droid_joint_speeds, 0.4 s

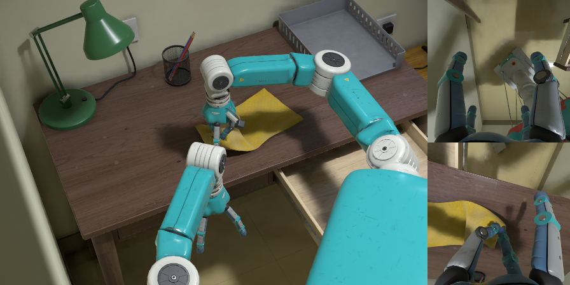R joints 74 69 -50 91 -90 102 -156, 518 -362 863, 1 -1 -100, 97 24 1, 0, tips 0 -5 125, 78 0 121, 0 5 128, -75 0 122. L joints 108 19 -68 82 -79 96 -3, 416 -55 904, 0 0 -100, 0 -100 0, 126, tips 0 73 123, 73 0 123, 0 -73 123, -73 0 123. Torso joints 281. Camera -19 838 2197, 29 -63 -72, -93 -37 -6

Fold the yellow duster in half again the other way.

[-0.11, -0.22, -0.12, -0.04, -0.15, -0.16, -0.32, 1.00, 0.000, 0.000, 0.000, 0.000, 0.000, 0.000, 0.000, 0.000, 0.000, 0.000, 0.000, 0.000, 0.00, 0.00, 0.00, 0.00, 0.00, 0.00, 0.00, 0.00, 0.000, 0.000, 0.000, 0.000, 0.000, 0.000, 0.000, 0.000, 0.000, 0.000, 0.000, 0.000, 0.000]
